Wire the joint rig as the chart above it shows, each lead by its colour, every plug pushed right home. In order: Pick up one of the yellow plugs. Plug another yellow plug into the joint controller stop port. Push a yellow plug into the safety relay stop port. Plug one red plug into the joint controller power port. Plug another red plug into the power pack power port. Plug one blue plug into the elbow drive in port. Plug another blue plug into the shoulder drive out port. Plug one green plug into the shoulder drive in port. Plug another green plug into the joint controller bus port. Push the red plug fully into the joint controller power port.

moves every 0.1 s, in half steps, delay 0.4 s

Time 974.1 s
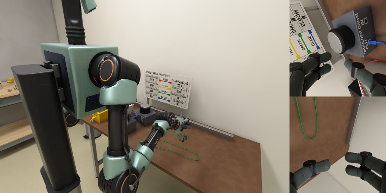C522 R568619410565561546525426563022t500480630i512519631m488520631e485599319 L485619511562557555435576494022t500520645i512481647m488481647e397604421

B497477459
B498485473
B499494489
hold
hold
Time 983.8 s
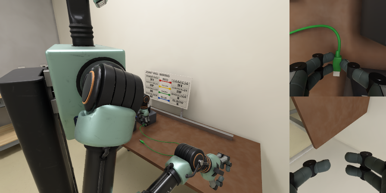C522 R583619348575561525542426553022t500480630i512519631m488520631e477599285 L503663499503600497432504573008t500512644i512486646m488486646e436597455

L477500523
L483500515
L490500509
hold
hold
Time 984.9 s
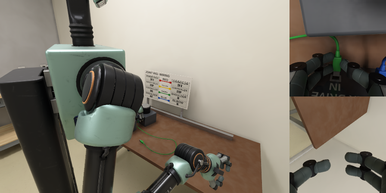C522 R583619348575561525542426553022t500480630i512519631m488520631e477599285 L492664512503600497432504574008t500512644i512486646m488486646e430592463

L502498502
L504498504
L506496504
L506498506
L506498508
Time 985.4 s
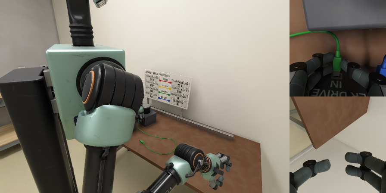C522 R583619348575561525542426553022t500480630i512519631m488520631e477599285 L493664513503600496433505574008t500512644i512486646m488486646e432592464

L508498508
hold
hold
L502498500t500481490i500517493m500517492
L498498496502500498500t500493497i500506498m500506498
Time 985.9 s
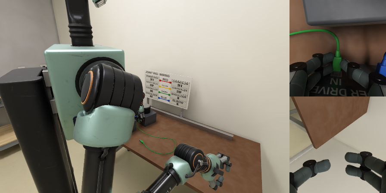C522 R583619348575561525542426553022t500480630i512519631m488520631e477599285 L494664514503600495433505574008t500512644i512486646m488486646e434591465

L496498494506500498500t500501500i500499500m500499500
L493500490508500500500t500502500i500498500m500498500
L491500488510500499500t500502500i500497500m500497500
L489500487510502499500m500498500
Li500499500
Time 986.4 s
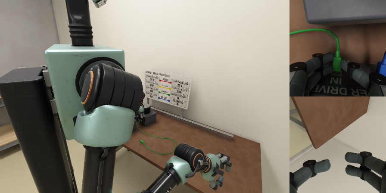C522 R583619348575561525542426553022t500480630i512519631m488520631e477599285 L494664514503600496433505574009t500513644i512486646m488486646e434591464

L498500496502500500500
hold
hold
Lt500498501i500504500m500504500
Li500505500m500505500
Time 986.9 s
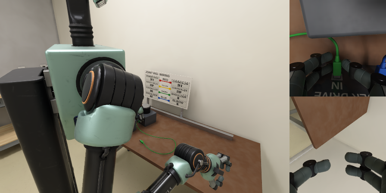C522 R583619348575561525542426553022t500480630i512519631m488520631e477599285 L493664512504600503434500575015t500515644i512483647m488483646e429594461

Lt500497501i500505500
Lt500502500i500505500m500501500
Li500505500
Li500505500
Lt500499500i500501500m500502500
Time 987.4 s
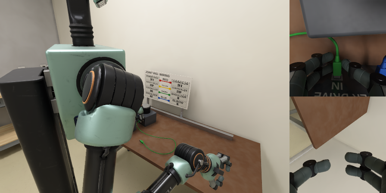C522 R583619348575561525542426553022t500480630i512519631m488520631e477599285 L493664512504600504434500575013t500515645i512484647m488484647e429594461

Lt500488496i500508496m500509497
Lt500478490i500516492m500517493
Lt500471484i500522488m500523489
hold
hold
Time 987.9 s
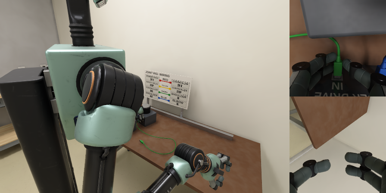C522 R583619348575561525542426553022t500480630i512519631m488520631e477599285 L493664512504600504434500575012t500517645i512490647m488485647e429594461

L502496502
L504496504500502500500
L508496506
L511496509
L513496511
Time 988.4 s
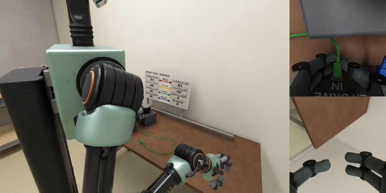C522 R583619348575561525542426553022t500480630i512519631m488520631e477599285 L493664512504600504434500575006t500513645i512491646m488487646e429594461

L515494513
L517494515
L519494515
L519494515
hold
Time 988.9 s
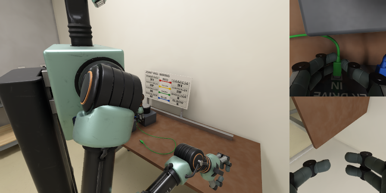C522 R583619348575561525542426553022t500480630i512519631m488520631e477599285 L493664512503600502434500575006t500513644i512491646m488487646e431593462

hold
hold
L508496506
L504498500
L498498496
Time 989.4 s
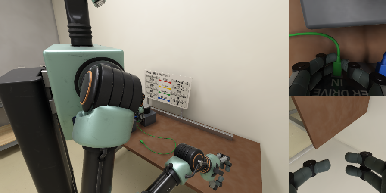C522 R583619348575561525542426553022t500480630i512519631m488520631e477599285 L494664513503600502434500575006t500513644i512491646m488487646e433593462

L496498494
L496498492
hold
L496498494
hold
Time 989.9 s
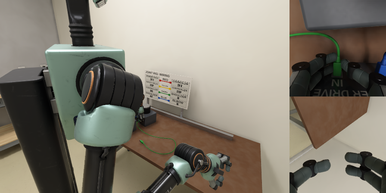C522 R583619348575561525542426553022t500480630i512519631m488520631e477599285 L494664513504600503434500575006t500513644i512491646m488487646e431593462

Lt500474485i500521489
L498498496t500481490i500514493m500516493
L500498498t500495497i500500498m500503497
Lt500506501i500491501m500495500
L500496498t500507501i500490501m500494500
Lt500507501i500490501m500494500
L500492498i500495500m500497500
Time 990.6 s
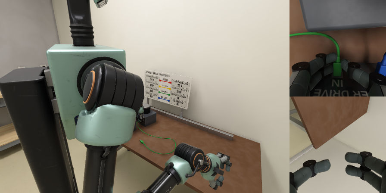C522 R583619348575561525542426553022t500480630i512519631m488520631e477599285 L494664513504600503434500575007t500513644i512491646m488487647e430593462

L496478496502498498500t500501500i500499500
L491460490506496496500
L493440482515488487500
L495428472525480479500
L496442458528470470500
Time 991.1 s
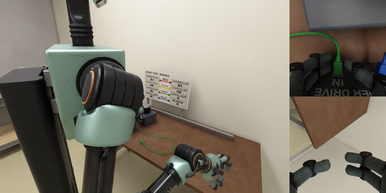C522 R583619348575561525542426553022t500480630i512519631m488520631e477599285 L494664513504600503434500575023t500521645i512480647m488481646e430593462

L499462448528462462500
L501482440522458457500
L503494436514456455500
L503498434500452458500
L502498430486450461500
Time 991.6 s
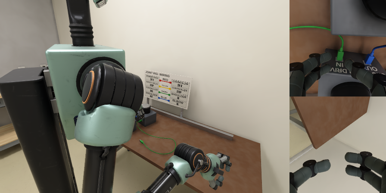C522 R583619348575561525542426553022t500480630i512519631m488520631e477599285 L493649507517596521423499564023t500521645i512481647m488481646e412593459

L504500426476448463500
L504500424468448470500
L504498424459448480500
L504500428454448492500
L507514434450446505500
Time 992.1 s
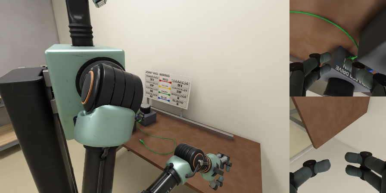C522 R583619348575561525542426553022t500480630i512519631m488520631e477599285 L494647490538584540408529525022t500521645i512481647m488481646e398596439

L507532440455450514500
L507556450463460518500
L504574464473470519500
L501570480485482515500
L499554490494492506500
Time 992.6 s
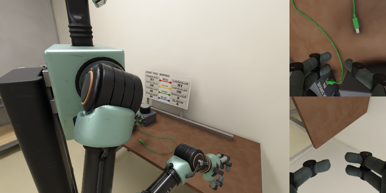C522 R583619348575561525542426553022t500480630i512519631m488520631e477599285 L495648470532591526415539465022t500521645i512481647m488481646e405601423

L498528496
hold
hold
L498498500
hold
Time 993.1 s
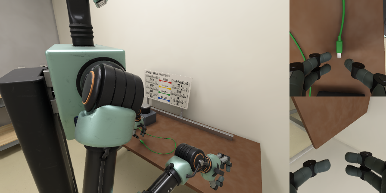C522 R583619348575561525542426553022t500480630i512519631m488520631e477599285 L496665461514598511423518438022t500521645i512481647m488481646e418605417

hold
L510502501489498513500t500495500i500505500m500504500
L522506503479496525500
L528506505475496527500m500504500
L526508503475498527500m500501500
L518508501475498529500t500496499i500503499m500503499
